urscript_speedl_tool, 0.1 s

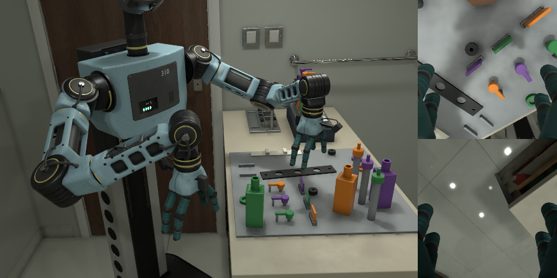R -63 533 717, 0 100 0, 65 0 76, 112, tips 19 -66 131, 19 66 131, -19 66 131, -19 -66 131. L 282 554 1035, 0 100 0, -66 0 -75, 112, tips 19 65 131, 19 -65 131, -19 -65 131, -19 65 131. Base. Camera 720, -2 43 90, 100 4 0

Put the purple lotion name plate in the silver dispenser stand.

speedl(in_tool([0.000, 0.000, 0.000, 0.00, 0.00, 0.00]), a=5) # right
rq_move(0) # right
set_thumb([0.000, 0.000, 0.000]) # right
set_index([0.000, 0.000, 0.000]) # right
set_middle([0.000, 0.000, 0.000]) # right
set_ring([0.000, 0.000, 0.000]) # right
speedl(in_tool([-0.023, -0.022, 0.014, 0.00, 0.00, 0.39]), a=5) # left
rq_move(48) # left
set_thumb([0.000, -0.016, 0.002]) # left
set_index([0.000, 0.013, 0.002]) # left
set_middle([0.000, 0.013, 0.002]) # left
set_ring([0.000, -0.013, 0.002]) # left
set_base([0.000, 0.000, 0.00])
